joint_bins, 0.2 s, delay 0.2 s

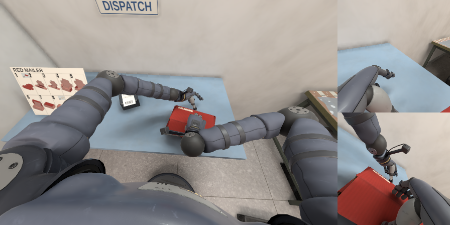R joints 74 17 -108 131 19 -110 117, 402 -23 936, 24 -2 -97, 96 -9 25, 66, tips 15 6 124, 21 87 125, 4 87 125, -12 88 122, -28 90 109. L joints 78 17 -118 69 50 -1 100, 622 -60 862, -13 -70 -70, -98 19 0, 96, tips 15 12 123, 24 -101 126, 6 -106 126, -10 -41 66, -21 -39 59. Torso joints 737. Base. Camera 120 17 1438, 56 14 -82, 24 -97 0

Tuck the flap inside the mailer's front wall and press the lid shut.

148 108 96 123 133 124 163 174 127 129 128 128 128 128 128 128 128 128 128 128 128 128 128 126 128 128 126 127 129 127 255 128 128 128 128 128 128 128 128 128 128 128 128 128 128 128 131 128 128 128
